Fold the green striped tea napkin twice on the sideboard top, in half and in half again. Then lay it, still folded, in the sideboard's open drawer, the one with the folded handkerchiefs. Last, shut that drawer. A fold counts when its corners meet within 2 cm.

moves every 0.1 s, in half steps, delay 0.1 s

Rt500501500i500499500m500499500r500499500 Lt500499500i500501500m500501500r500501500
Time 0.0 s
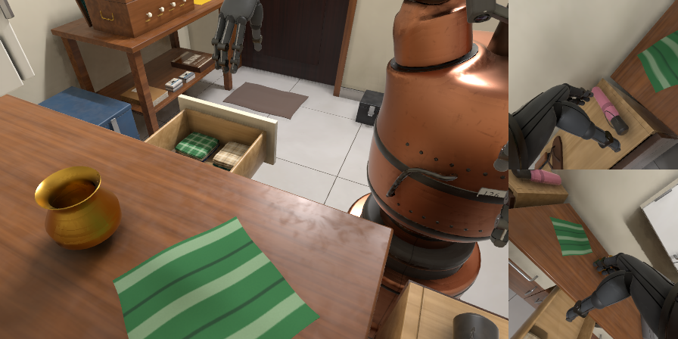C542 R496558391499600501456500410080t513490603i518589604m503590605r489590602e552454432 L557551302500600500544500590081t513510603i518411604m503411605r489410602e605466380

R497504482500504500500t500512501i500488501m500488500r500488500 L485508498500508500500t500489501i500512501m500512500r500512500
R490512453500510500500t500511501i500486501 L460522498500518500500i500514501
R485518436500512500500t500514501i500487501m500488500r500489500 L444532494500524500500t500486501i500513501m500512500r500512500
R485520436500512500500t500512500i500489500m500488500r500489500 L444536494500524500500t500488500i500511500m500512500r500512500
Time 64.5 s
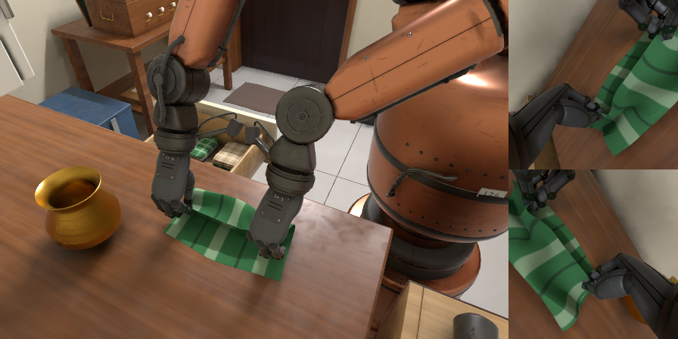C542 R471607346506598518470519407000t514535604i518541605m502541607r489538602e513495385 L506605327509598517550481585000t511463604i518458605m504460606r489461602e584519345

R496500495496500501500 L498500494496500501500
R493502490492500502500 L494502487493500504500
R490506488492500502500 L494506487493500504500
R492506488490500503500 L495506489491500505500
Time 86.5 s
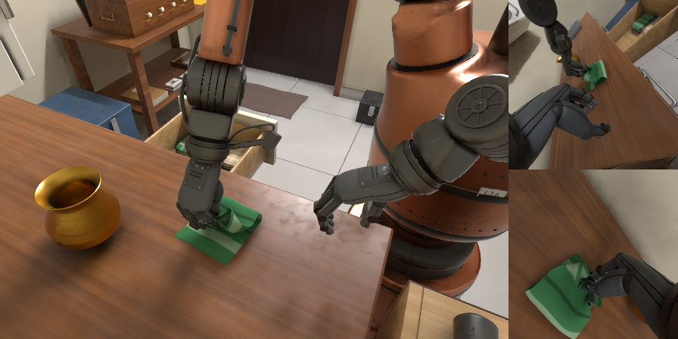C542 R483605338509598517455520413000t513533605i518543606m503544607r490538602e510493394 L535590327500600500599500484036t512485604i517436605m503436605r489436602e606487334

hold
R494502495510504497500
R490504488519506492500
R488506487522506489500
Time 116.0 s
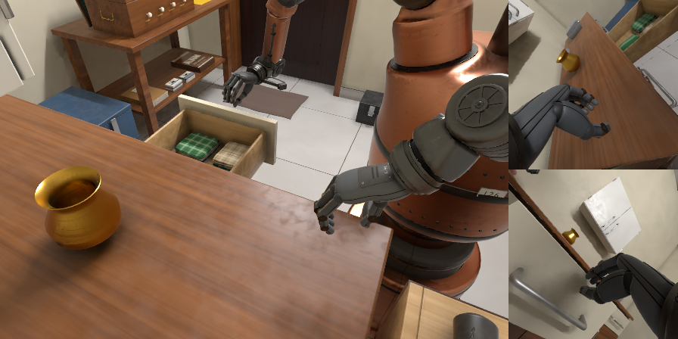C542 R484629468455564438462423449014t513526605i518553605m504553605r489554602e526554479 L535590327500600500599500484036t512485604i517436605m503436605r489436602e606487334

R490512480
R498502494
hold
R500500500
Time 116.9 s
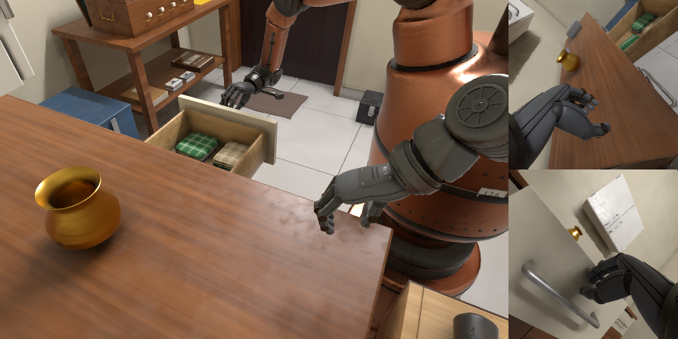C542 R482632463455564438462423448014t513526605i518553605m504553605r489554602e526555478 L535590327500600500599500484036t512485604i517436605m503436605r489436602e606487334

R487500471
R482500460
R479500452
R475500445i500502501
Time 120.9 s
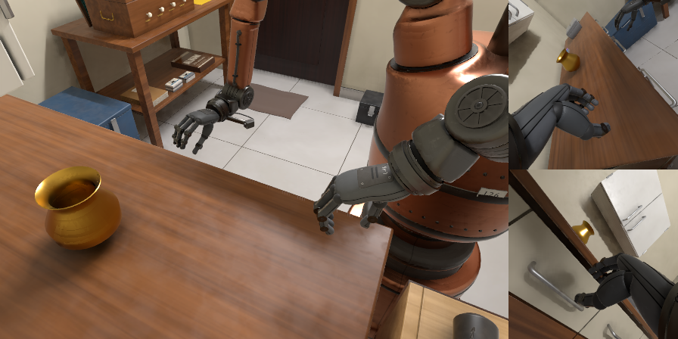C542 R461625416456568441460427445049t513509605i517571606m503570605r489569603e506541458 L535590327500600500599500484036t512485604i517436605m503436605r489436602e606487334

R535464548510500493500
R526472538509498495500r500502500
R516484518503498497500
R506494507
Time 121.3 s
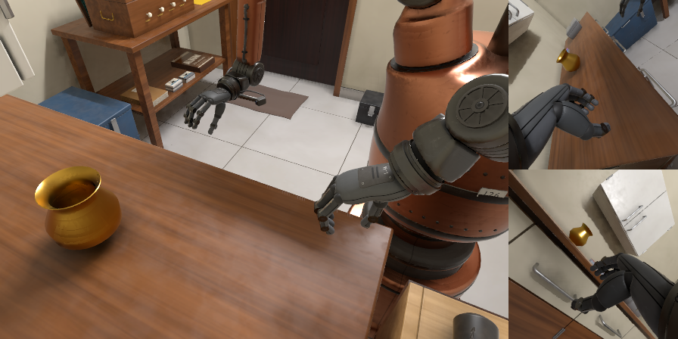C542 R468618426460574446456433440060t513503605i517575605m503575605r489576602e508527463 L535590327500600500599500484036t512485604i517436605m503436605r489436602e606487334

hold
hold
hold
hold
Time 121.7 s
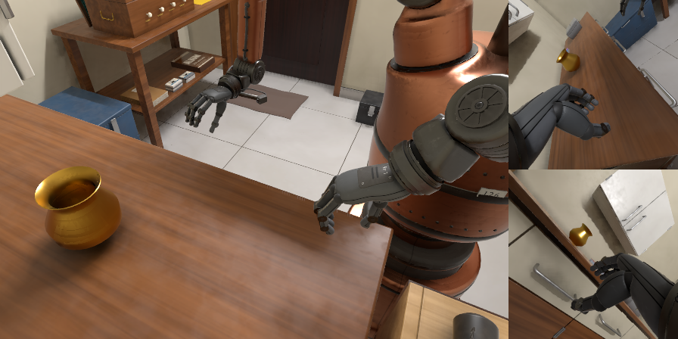C542 R468618426460574446456433440060t513503605i517575605m503575605r489576602e508527463 L535590327500600500599500484036t512485604i517436605m503436605r489436602e606487334

hold
hold
hold
hold
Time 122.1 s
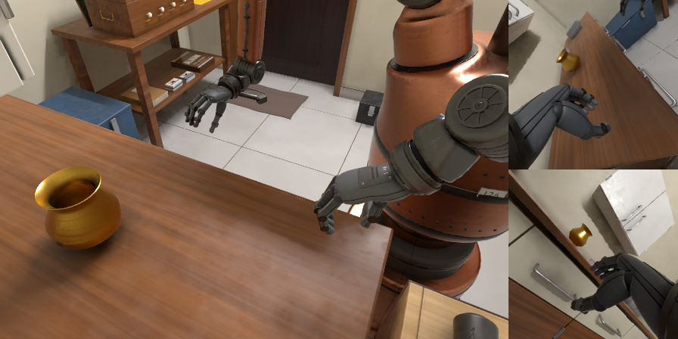C542 R468618426460574446456433440060t513503605i517575605m503575605r489576602e508527463 L535590327500600500599500484036t512485604i517436605m503436605r489436602e606487334

done
